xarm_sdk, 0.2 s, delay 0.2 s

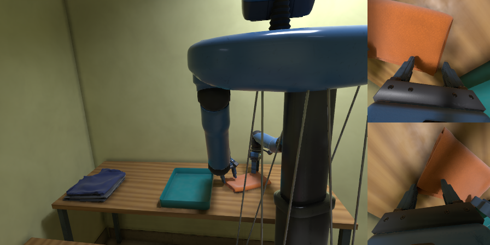R 537 -233 41, -17 17 -97, -67 70 24, 60. L 503 -35 43, 4 -19 -98, -10 98 -19, 70. Base. Camera -658 514 746, 94 -23 -25, -26 -96 -7
right.set_servo_cartesian([537.2, -233.2, 40.6, 166.3, -0.2, -136.5])
right.set_gripper_position(544)
left.set_servo_cartesian([502.9, -34.7, 43.5, -169.1, 0.9, -173.9])
left.set_gripper_position(632)
base.move(0.0, 0.0, 0.0)

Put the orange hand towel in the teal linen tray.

right.set_servo_cartesian([534.1, -236.1, 39.5, 166.8, 0.3, -151.1])
left.set_servo_cartesian([503.3, -34.9, 39.9, -169.1, 0.9, -173.9])
base.move(0.0, 0.1, 0.0)
